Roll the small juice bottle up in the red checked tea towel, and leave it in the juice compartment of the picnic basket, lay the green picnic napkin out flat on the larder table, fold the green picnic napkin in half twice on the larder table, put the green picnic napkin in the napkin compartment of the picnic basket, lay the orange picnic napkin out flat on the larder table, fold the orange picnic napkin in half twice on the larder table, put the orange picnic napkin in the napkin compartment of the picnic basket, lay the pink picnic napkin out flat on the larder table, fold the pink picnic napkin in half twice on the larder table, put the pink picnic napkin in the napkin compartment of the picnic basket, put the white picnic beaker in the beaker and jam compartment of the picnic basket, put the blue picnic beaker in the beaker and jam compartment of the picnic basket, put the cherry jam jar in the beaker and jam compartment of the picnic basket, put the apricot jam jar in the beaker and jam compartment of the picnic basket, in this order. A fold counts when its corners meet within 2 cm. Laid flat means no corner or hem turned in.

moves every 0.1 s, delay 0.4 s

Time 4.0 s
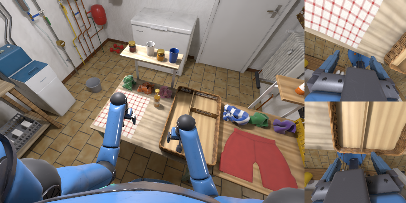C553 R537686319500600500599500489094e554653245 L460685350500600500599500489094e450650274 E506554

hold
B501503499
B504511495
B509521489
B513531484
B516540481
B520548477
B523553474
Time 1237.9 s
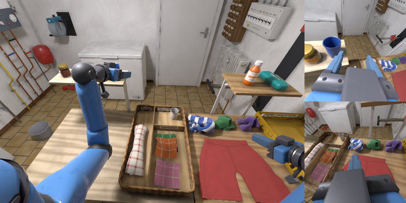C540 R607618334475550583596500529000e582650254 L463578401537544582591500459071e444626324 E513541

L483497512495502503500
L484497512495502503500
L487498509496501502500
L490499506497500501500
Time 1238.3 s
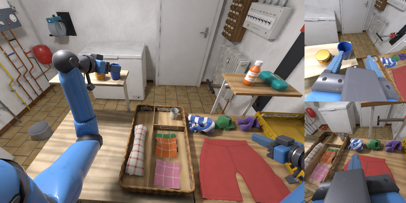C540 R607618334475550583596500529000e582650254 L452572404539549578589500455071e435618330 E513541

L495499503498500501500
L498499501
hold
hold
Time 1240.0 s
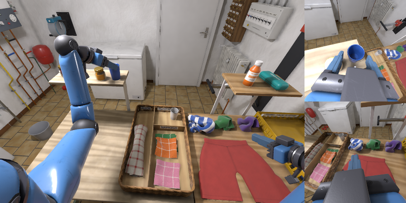C540 R607618334475550583596500529000e582650254 L447577416539565565586500448071e433607336 E513541

L503507506496500502500
L503508506497500502500
L503508506497500502500
L503507505497500502500
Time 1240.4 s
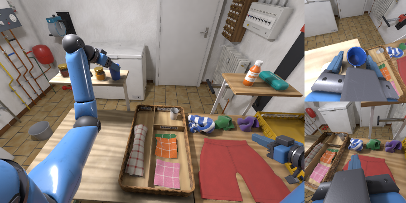C540 R607618334475550583596500529000e582650254 L449581420537571560585500448071e435605338 E513541

L503506504497500502500
L502506504498500502500
L502504503498500501500
L501502501
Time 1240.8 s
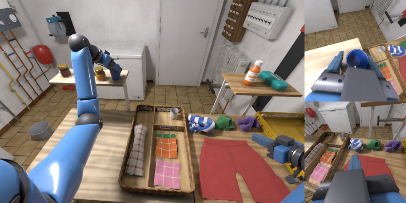C540 R607618334475550583596500529000e582650254 L450585423535575557585500448071e437603339 E513541

hold
L500500500
hold
hold
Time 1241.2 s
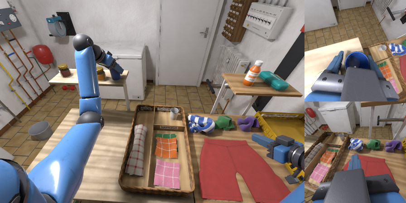C540 R607618334475550583596500529000e582650254 L451587425533578554585500448071e439601340 E513541

L500500500500500500497
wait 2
L500499499500500500497
L500499499500500500497
L500500500500500500497
L500500500500500500497
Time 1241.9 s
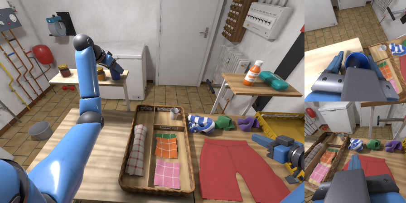C540 R607618334475550583596500529000e582650254 L451587425533578554585500448069e439601340 E513541

L500500500500500500497
L500499500500500500497
L500500500500500500497
hold
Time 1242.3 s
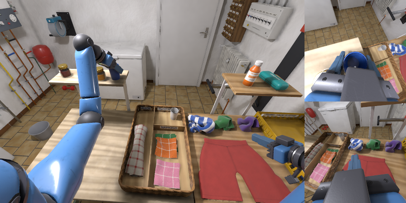C540 R607618334475550583596500529000e582650254 L451587425533578554585500448063e439601340 E513541

L500500499500500500497
L500500499500500500497
L500500500500500500497
L500500500500500500497
L499500500500500500497
hold
L500500500500500500497
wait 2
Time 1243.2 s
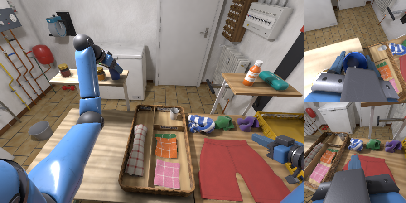C540 R607618334475550583596500529000e582650254 L451587425533578554585500448060e439601340 E513541

L500499500
L500498500
L501496500
L502494500
L502491501
L503489502
L506489501
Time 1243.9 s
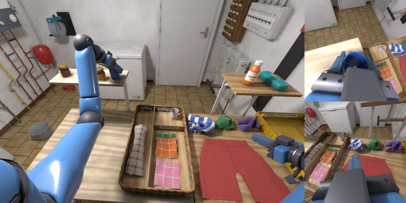C540 R607618334475550583596500529000e582650254 L451587425533578554585500448060e439601340 E513541

L509490501
L516493502500499501500
L523496502500498501500
L528498502501498500500
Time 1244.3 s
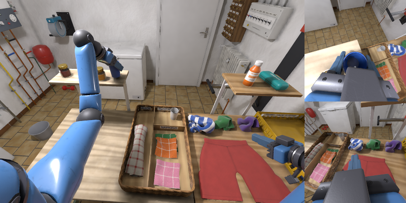C540 R607618334475550583596500529000e582650254 L453583425533578554585500448060e439598341 E513541

L529499502501497500500
L530499502
L531499503500498500500
L530503503500497500500
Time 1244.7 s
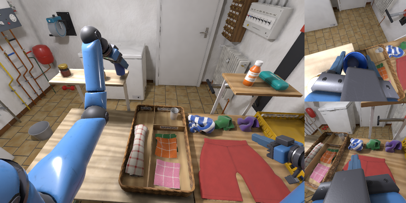C540 R607618334475550583596500529000e582650254 L461581426532578554586500449060e444596343 E513541

L529509502
L529518501500498499500
L529526500500497499500
L528535499500496500500
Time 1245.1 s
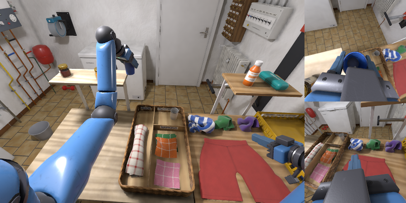C540 R607618334475550583596500529000e582650254 L474581428530578556588501452060e453596343 E513541

L527539499500497500500
L527538499500497500500
L527536499500497500500
L527537499500497500500
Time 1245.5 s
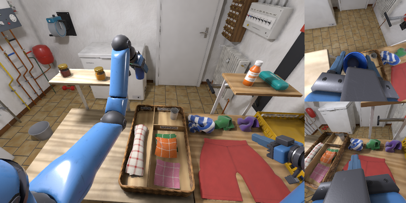C540 R607618334475550583596500529000e582650254 L489593428527578557590500457060e464604339 E513541

L526538499500497500500
L525537498500497500500
L523535498501498500500
L519535500501498500500
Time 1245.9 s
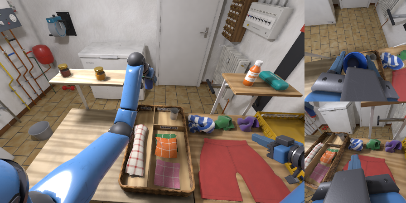C540 R607618334475550583596500529000e582650254 L500608428525578558592500461060e469611334 E513541

L517535501500498500500
L515533501
L512532501500499500500
L511532501500498500497
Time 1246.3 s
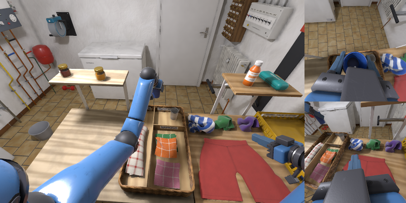C540 R607618334475550583596500529000e582650254 L510624427522577559593500464060e474618327 E513541

L511531501
L508525501
L505518501500499500500
L503510500500499500497
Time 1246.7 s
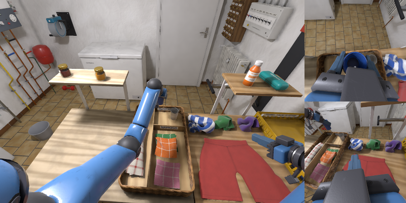C540 R607618334475550583596500529000e582650254 L517640428521578560594500467060e476622324 E513541

L502503499
L501500499500500500497
hold
hold
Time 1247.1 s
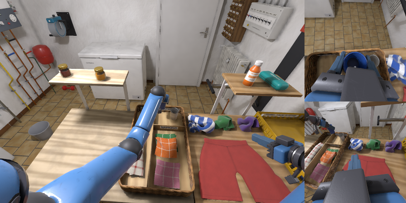C540 R607618334475550583596500529000e582650254 L520650429520578560595500468060e478623322 E513541

hold
L500501500500500499497
L500504500
L499508499
L499513500
L499518501500500500497
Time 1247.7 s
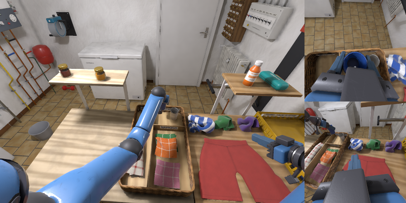C540 R607618334475550583596500529000e582650254 L520651428520578560595500468060e478623322 E513541

L499520500
L500520499500500500497
L500518499
L500516499501500500497
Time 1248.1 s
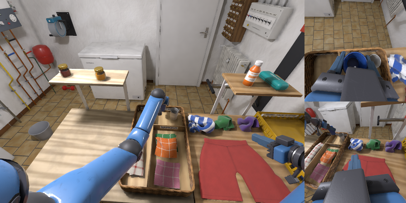C540 R607618334475550583596500529000e582650254 L520655429520578560595500468060e477624321 E513541

L499514500501500500497
L500512500500500500497
L500512500500500500497
L500511500500501500497
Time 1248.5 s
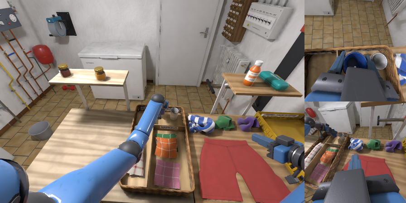C540 R607618334475550583596500529000e582650254 L520663429520578560595500468059e477625320 E513541

L500509499500500500497
L500505500500500500500
L500503499500500500497
L500500500500500500500
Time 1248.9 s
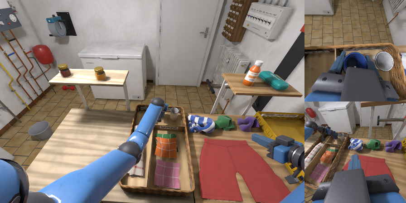C540 R607618334475550583596500529000e582650254 L520671429520577560595500468059e477625320 E513541

hold
hold
hold
L500500499
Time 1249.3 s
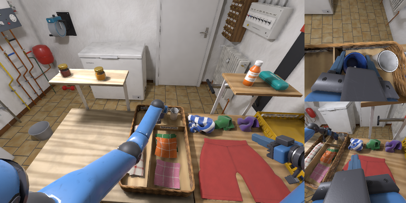C540 R607618334475550583596500529000e582650254 L520673429520577560595500468059e477625320 E513541

L500501499
L500502500
L500503500
L499503500
L499503499
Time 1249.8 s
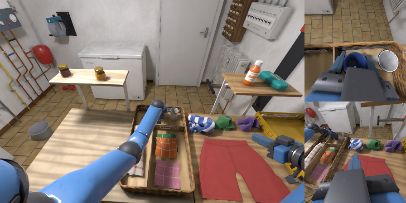C540 R607618334475550583596500529000e582650254 L520673429520578560595500468059e477625320 E513541

L500502499
L500499500
hold
L500499500
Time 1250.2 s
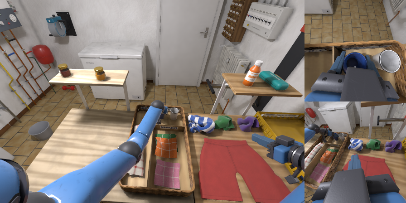C540 R607618334475550583596500529000e582650254 L520675429520577560595500468059e477625320 E513541

hold
hold
hold
L500500499500500500510
hold
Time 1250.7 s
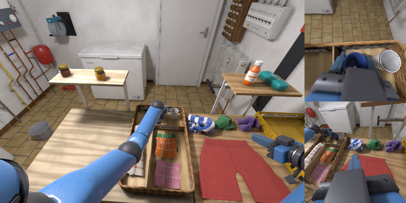C540 R607618334475550583596500529000e582650254 L520675429520578560595500468059e477625320 E513541

hold
hold
hold
hold
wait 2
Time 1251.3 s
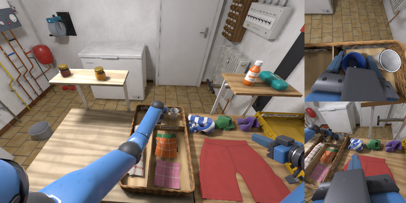C540 R607618334475550583596500529000e582650254 L520675428520578560595500468069e477625320 E513541

L500499500
L500498499
L499496498
L498494496
L498490494
L497488491
L497487490
L497487490
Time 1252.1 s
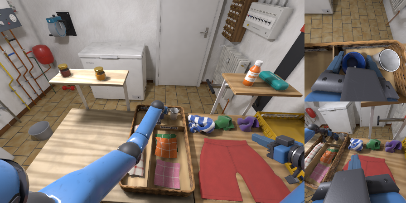C540 R607618334475550583596500529000e582650254 L520674428520578560595500468069e476627319 E513541

L497486490
L497485490
L499481489501500500500
L502476490502500499500
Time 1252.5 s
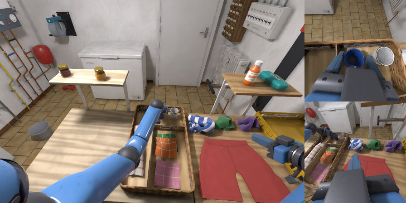C540 R607618334475550583596500529000e582650254 L519668424520577560595500468069e475631315 E513541

L504473491502500499500
L505473493503500499500
L503484496
hold
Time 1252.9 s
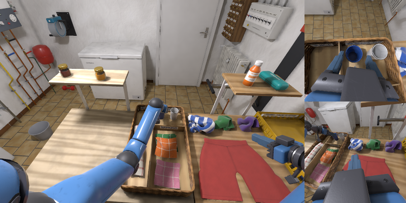C540 R607618334475550583596500529000e582650254 L518662420521577560595500468069e474633313 E513541

L500499500
hold
L500497499500500500507
L502485495502500500500
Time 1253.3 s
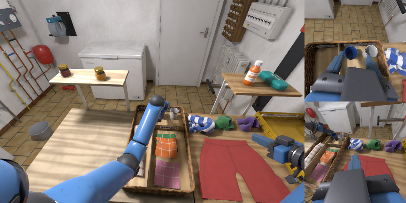C540 R607618334475550583596500529000e582650254 L519652417522575563595500468069e475634311 E513541

L504471491503500499500
L500466490504499499500
L493464490505499499500
L486464490506499498500
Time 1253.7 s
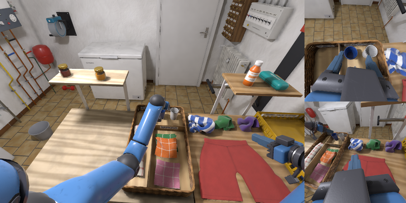C540 R607618334475550583596500529000e582650254 L519651417522575563595500468069e475634311 E513541

L480464490506499498500
L477465490506499498500
L476466490506499498500
L476466490506499498500
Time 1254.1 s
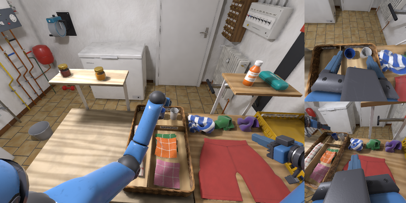C540 R607618334475550583596500529000e581650254 L519637412522570568595500469076e475635310 E513541

L476464490506499498500
L475464489507499498500
L475464488507499498500
L474464489506498498500
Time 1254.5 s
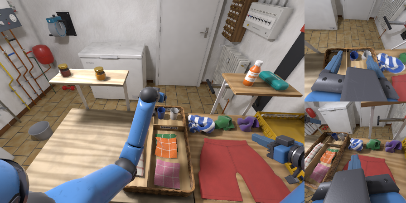C540 R607618334475550583596500529000e582650254 L509621408523563574595500470076e472637309 E513541

L474466491506498499500
L472470493504497499500
L470474495502496499500
L466477498501494500500
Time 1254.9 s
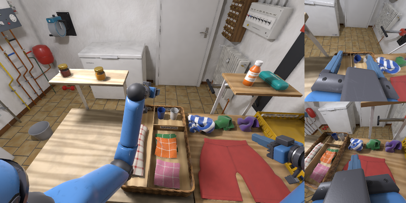C540 R607618334475550583596500529000e582650254 L498605403524554581596500471076e468637309 E513541

L461478500501493500500
L459479501500492500500
L459480502499492500500
L459480501499492500500
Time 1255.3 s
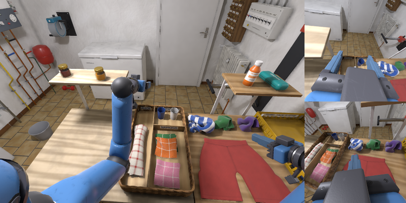C540 R607618334475550583596500529000e582650254 L485592399521548585597500476076e464635314 E513541

L458480500499492500500
L458480501499491500500
L458482501499491500500
L460483501499492500500
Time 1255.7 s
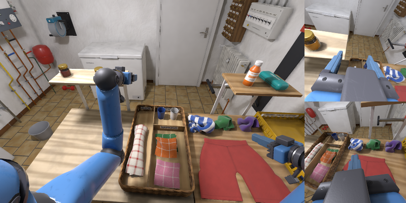C540 R607618334475550583596500529000e582650254 L468582400512548587599500487076e458629321 E513541

L461484502499493500500
L461488504498493500500
L459492505498493500500
L460495507497494500500
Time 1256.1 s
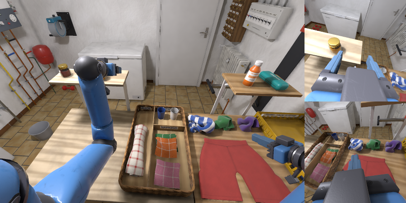C540 R607618334475550583596500529000e582650254 L449574400500549587600499500076e449622328 E513541

L460496508497494500500
L460497508497493500500
L460498508497493499500
L462498508497494499500
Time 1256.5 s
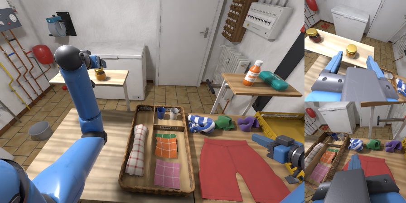C540 R607618334475550583596500529000e582650254 L431569402491551585599499511076e439616332 E513541

L464498507497495500500
L464498508497494500500
L463499509497494499500
L467501510497495499500
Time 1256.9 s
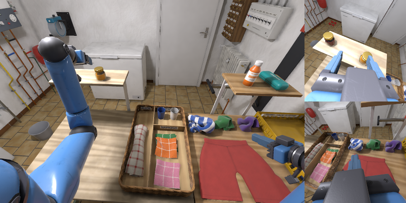C540 R607618334475550583596500529000e582650254 L411567407483557581598499521076e427609334 E513541

L471504511496495499500
L475507512496496499500
L480508513496497499500
L483509512496497499500
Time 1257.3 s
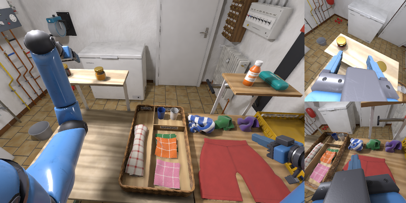C540 R607618334475550583596500529000e582650254 L397567410478560577596499529076e422604334 E513541

L485508511497497499500
L487506510498498499500
L490505508498498499500
L494503504
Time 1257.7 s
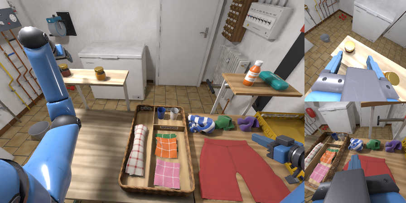C540 R607618334475550583596500529000e582650254 L386570416474566571594500534076e417599335 E513541

L498501501
L500500500
hold
hold
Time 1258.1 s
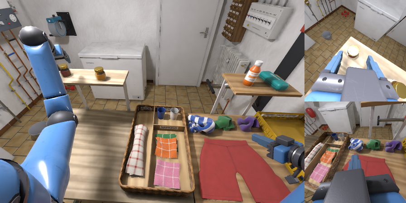C540 R607618334475550583596500529000e582650254 L379573421473569567593500538076e415595336 E513541

L500500500
L499501500
L498504501498500499500
L497507503497499499500
L495509505496498499500
L495512506495498498500
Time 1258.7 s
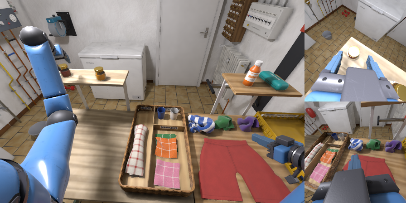C540 R607618334475550583596500529000e582650254 L379574421473569567592500538076e415595336 E513541

L495513507495499497500
L495514507496499498500
L495513507496499498500
L496512506
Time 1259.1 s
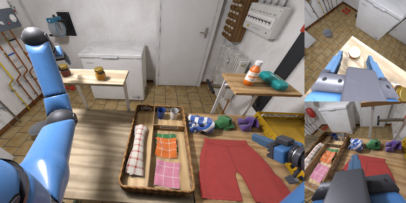C540 R607618334475550583596500529000e582650254 L378577422473572563592500539076e415594337 E513541

L496511506498500499500
L496512507498500499500
L496511507498500500500
L497511507
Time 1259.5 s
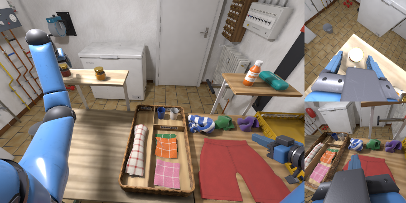C540 R607618334475550583596500529000e582650254 L375583426474578557591500541076e415590337 E513541

L498508506499500499500
L499505504
L499502501
L500501500
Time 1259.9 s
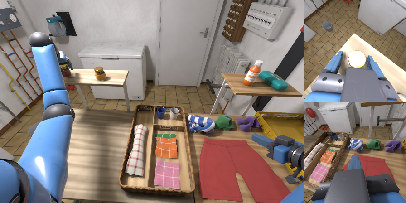C540 R607618334475550583596500529000e582650254 L374588429475580555591500541076e414589338 E513541

hold
hold
L500501499500500500496
hold
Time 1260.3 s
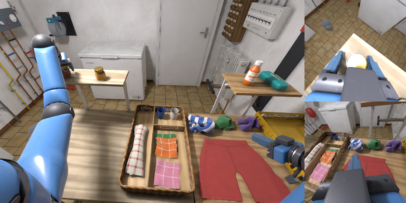C540 R607618334475550583596500529000e582650254 L373591431476581554591500541076e414588338 E513541

L500501499500500500496
L500500500500500500496
L501500500500500500496
hold
L500500499500500500496
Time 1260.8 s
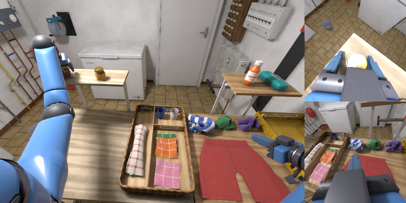C540 R607618334475550583596500529000e582650254 L373592431476581554591500541073e414588338 E513541

L500499499500500500496
hold
L500500500500500500496
hold
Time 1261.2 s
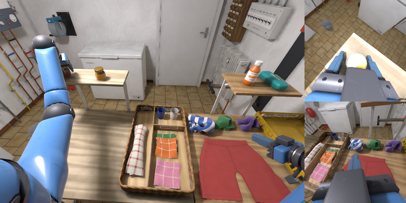C540 R607618334475550583596500529000e582650254 L373592431476581554591500541068e414589338 E513541

L500500500500500500496
hold
L500499500500500500496
hold
